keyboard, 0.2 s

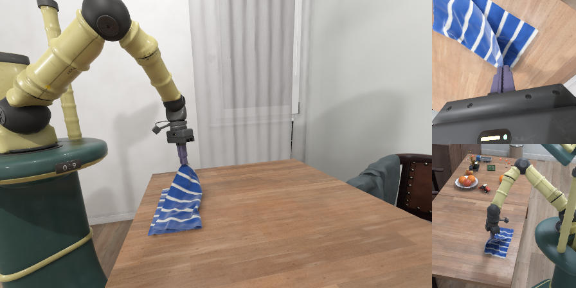R -136 209 712, 8 99 -7, -73 10 68, 2. Camera 339, -1 21 98, 100 5 0

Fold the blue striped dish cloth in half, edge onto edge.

> d1 r1 x1
